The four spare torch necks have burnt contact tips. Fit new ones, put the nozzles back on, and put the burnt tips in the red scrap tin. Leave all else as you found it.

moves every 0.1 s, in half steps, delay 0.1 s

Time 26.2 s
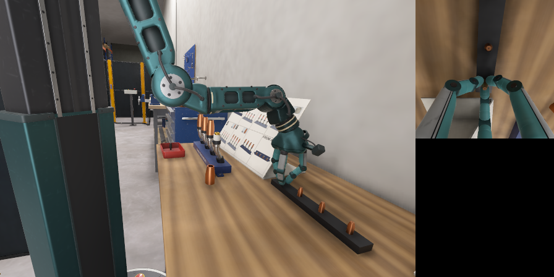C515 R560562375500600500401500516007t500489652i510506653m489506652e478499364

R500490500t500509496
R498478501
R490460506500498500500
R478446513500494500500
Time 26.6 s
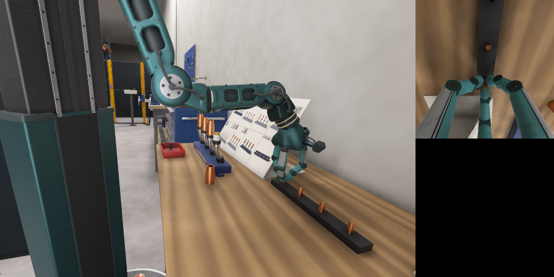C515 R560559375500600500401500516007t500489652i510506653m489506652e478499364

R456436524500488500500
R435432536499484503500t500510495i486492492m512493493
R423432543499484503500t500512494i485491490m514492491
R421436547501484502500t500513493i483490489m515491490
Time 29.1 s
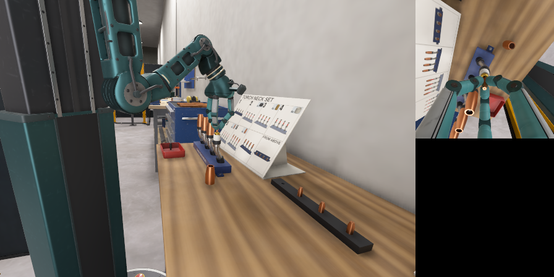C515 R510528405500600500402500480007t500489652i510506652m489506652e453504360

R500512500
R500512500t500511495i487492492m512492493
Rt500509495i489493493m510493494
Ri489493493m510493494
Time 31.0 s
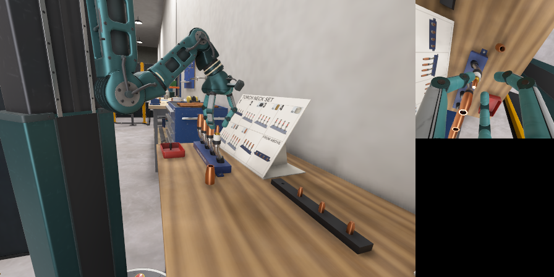C515 R508526399500600500401500485043t500470653i525515653m474515652e448504355

R491586438500506500500
R496584442
R500566456500504500500
R502546471
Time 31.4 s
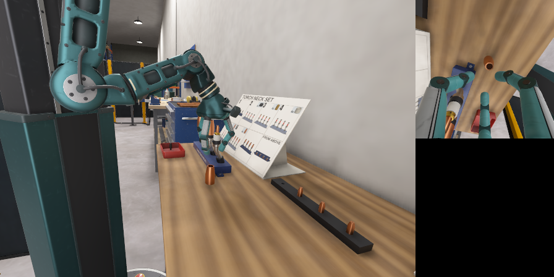C515 R504544384499600500401499488045t500469653i527516653m473515652e433501347

R502522487
R500508496
hold
hold
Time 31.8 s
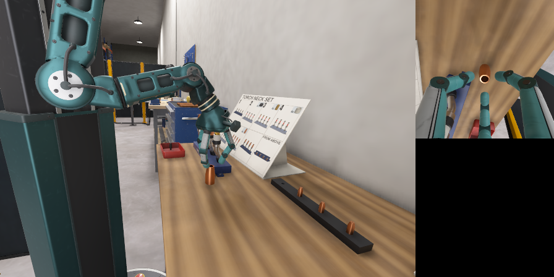C515 R505550380499600500401500489045t500469653i527516653m473515652e430500346

R502516499
R502532499
R499544498
R500548500
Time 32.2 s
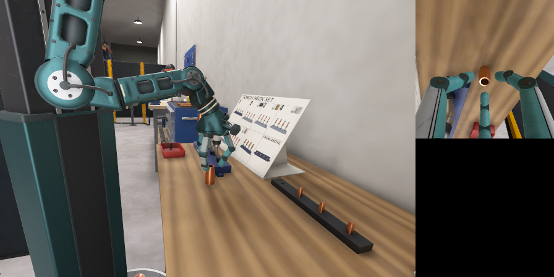C515 R505554380499600500401499489045t500469653i527516653m473515652e430500346

R500546500
R500536500
R500518500
hold
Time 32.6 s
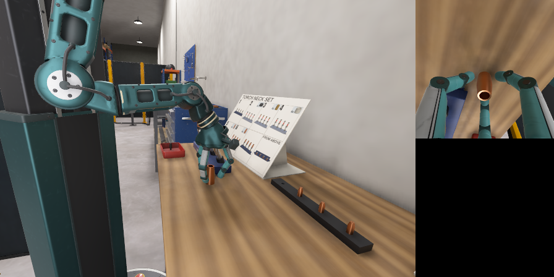C515 R505562380499600500401499489045t500469653i527516653m473515652e430500346

R500500500
hold
Rt500503500i496498499m502499500
Rt500505500i495497499m504498500
Rt500505500i495497500
Rt500505500i496498500m504498500
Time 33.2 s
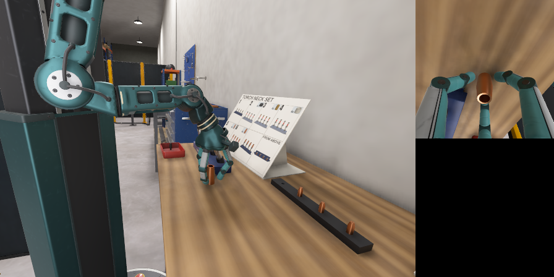C515 R505564380500600500401500489041t500471653i524514652m475515652e430500346

Rt500505500i496498500m504498500
Rt500505500i495497500m504498500
Rt500505500m504498500
Rt500505500i496497500m504498500
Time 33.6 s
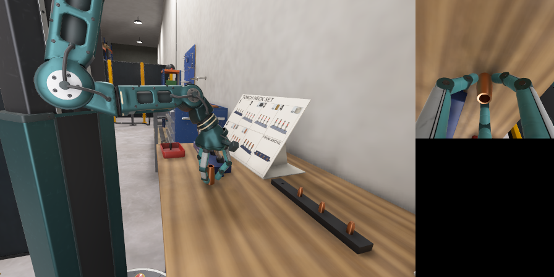C515 R505564380500600500401500489030t500477653i520511652m479512652e430500346

Rt500502499i498499499m501500500
Rt500512494i484491492m514492493
Rt500523487i472484481m528484482
Rt500530481i464479471m536479472
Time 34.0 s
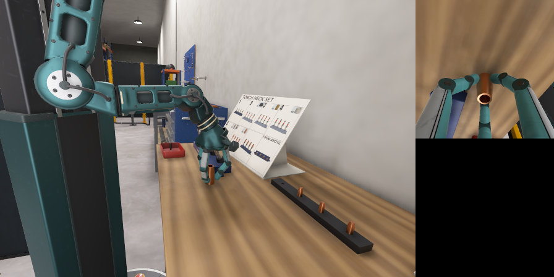C515 R505564380500600500401500489025t500480652i517510652m481511652e430500346

R500496500t500529482m535480473
R500476500t500528483i465480472
R501452502499498498500
R504422507
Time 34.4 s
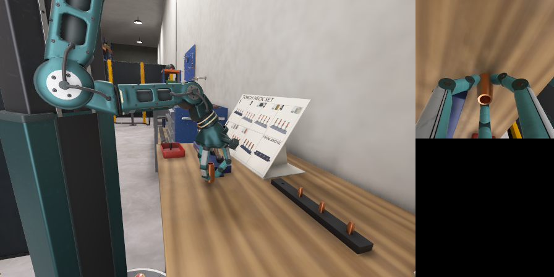C515 R505560380500600500401500489023t500481651i517510652m482510652e429500346

R505400516500496500500
R508392530501494502500
R511394542501494502500
R514398555500496500500
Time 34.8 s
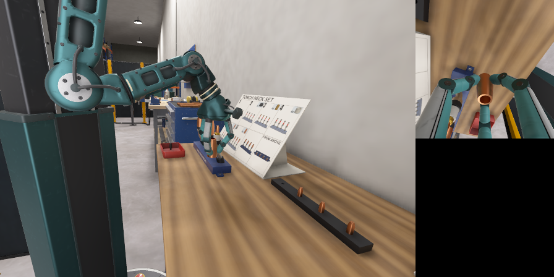C515 R506540384500600500401500486023t500481651i517510652m482510652e433501347

R511404563498496501500
R510412568499494503500
R510424568501494502500
R509452559
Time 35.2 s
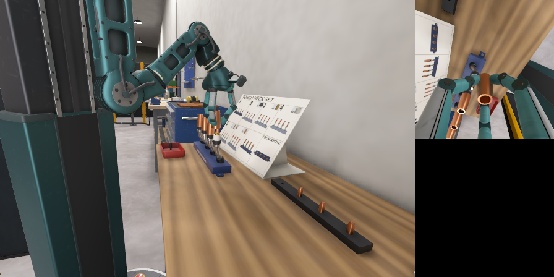C515 R508521397500600500402501482023t500481651i517510652m482510652e450504357

R506482543
R504512523500498500500
R503528510500498500500
R501522502
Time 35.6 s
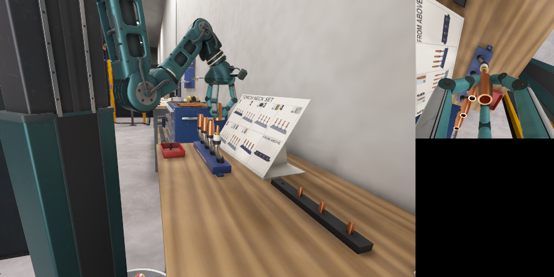C515 R510519405500600500402500481023t500481651i517510652m482510652e457503365

R500508500
hold
hold
R500510500
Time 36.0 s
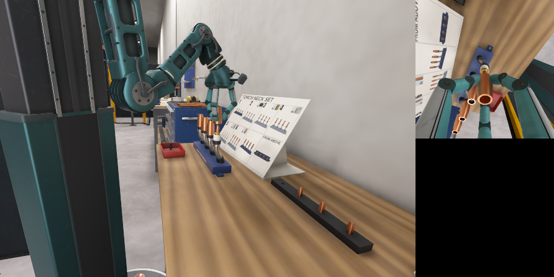C515 R510521405500600500402500481023t500481651i517510652m482510652e456503364

R500522500
R500532500
R500538500
R497538499
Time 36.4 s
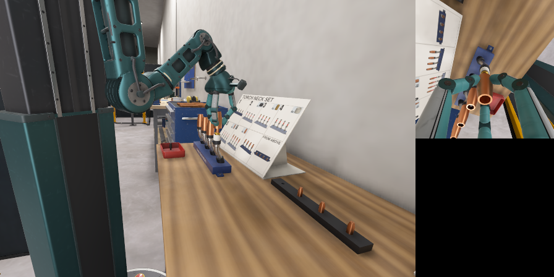C515 R510526405500600500402500481023t500481651i517510652m482510652e454503362

R498536501
R500532500
R500528500
R500528500
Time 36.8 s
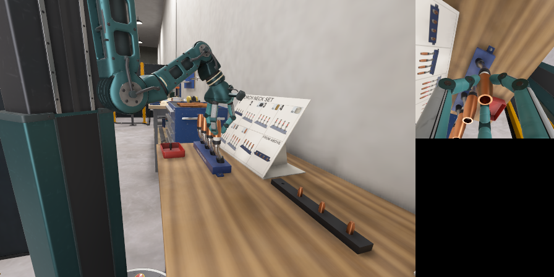C515 R510533405500600500402500481023t500481651i517510652m482510652e451504359

R498526501
R498524501
R498524501
R498520501
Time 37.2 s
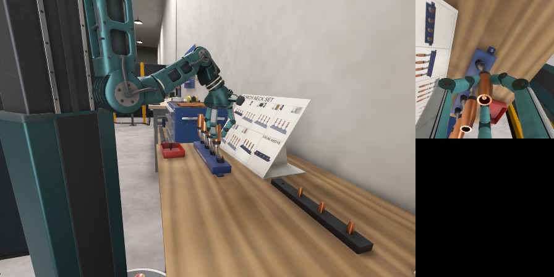C515 R510536405501600500402501481022t500481651i517510651m482510651e450504357

R498518501
R498506501
R498496501
R498496501
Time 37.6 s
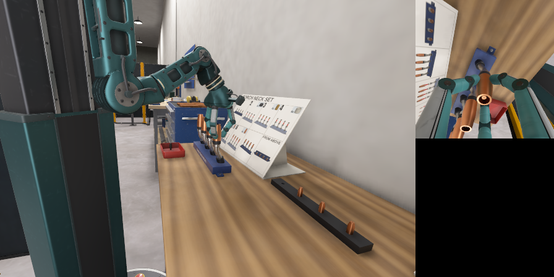C515 R510536405501600500402501481023t500481651i516509651m482510651e450504357

R498496501
hold
hold
R498498501500498500500t500515493i481489489m519489490
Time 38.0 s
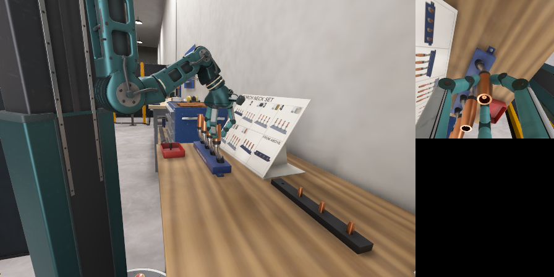C515 R510536405500600500402500481023t500481651i516510651m482510651e450504357

Rt500501500i499500500m501500500
R498500501500496500500t500499500i501500500m499500500
Rt500499500i501500500m499501500
R500502500500496500500t500499499i501500499m499501499
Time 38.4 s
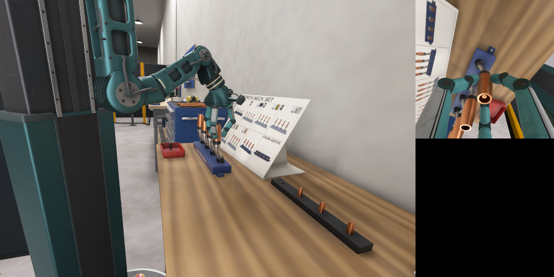C515 R510536405500600500402500479027t500478652i519511652m481511652e450504357

R500498500t500498499i501501499m498501499
R500480500t500493500i507504500m493504500
R500460500t500491500i507504500
R500444500500498500500t500494501i506503501m496503501
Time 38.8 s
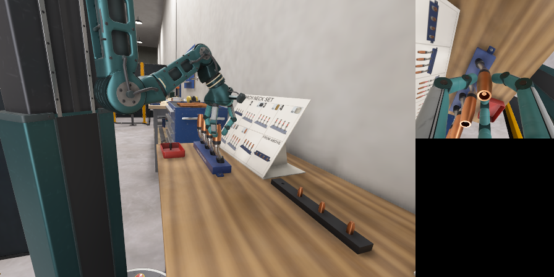C515 R510533405500600500403500477036t500473652i522513652m477513651e450504358

R498436504
R490442518500498500500
R481456534500496500500t500501500
R477464555498494501500
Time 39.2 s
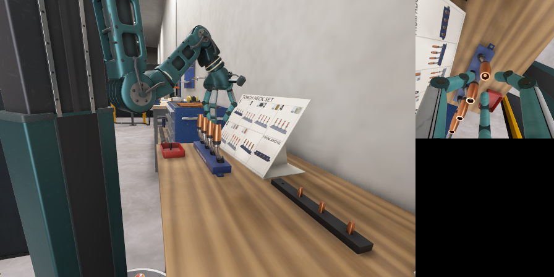C515 R508521407501600500403501476044t500469653i526515652m474515652e455503363

R479468570498492501500
R484486567501494502500
R491512552501494502500
R496544533501494502500
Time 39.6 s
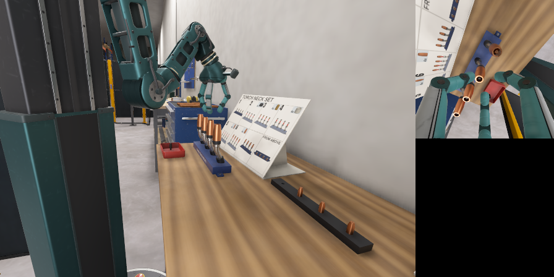C515 R504517421500600500404500471044t500470652i526515652m474515652e460502372

R499566519500494500500
R500572507
R498564501502498499500
R500548500
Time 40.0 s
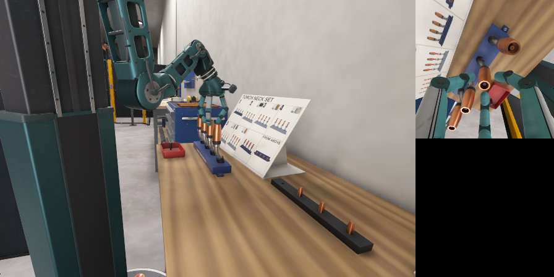C515 R504530424500600499405500468043t500470652i526515652m474515652e458502370

R500534500
hold
R500506500
R502500499
